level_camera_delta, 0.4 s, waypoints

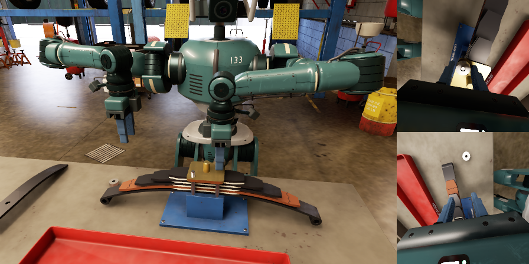R -200 326 636, 0 100 0, 13 0 99, 40. L 56 377 580, 0 100 0, -5 0 -100, 39. Base. Camera 540, 0 45 89, 100 0 0

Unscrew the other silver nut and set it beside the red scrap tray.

R500500500 L500500500500605500500 B500500500
